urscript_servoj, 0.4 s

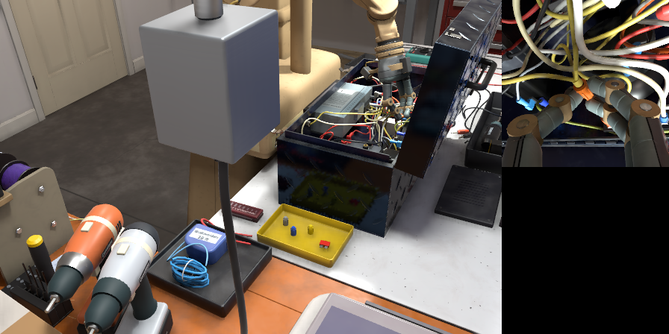R joints -106 43 89 -45 42 -38, 13 425 147, 24 36 -90, -92 37 -10, 2, tips 0 -9 122, 10 8 124, -10 6 123. Torso joints 445. Camera 991 669 647, -70 -46 -54, -52 85 -5
servoj([-1.8560, 0.7549, 1.5447, -0.7886, 0.7353, -0.6656])
rq_move(250)
set_thumb([0.000, -0.009, 0.122])
set_index([0.010, 0.008, 0.124])
set_middle([-0.010, 0.006, 0.123])
set_torso([0.445])

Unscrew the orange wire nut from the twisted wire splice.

servoj([-1.7191, 0.6972, 1.6237, -0.3218, 0.5406, -1.0247])
rq_move(255)
set_thumb([0.000, -0.003, 0.120])
set_index([0.010, 0.002, 0.122])
set_middle([-0.010, 0.005, 0.122])
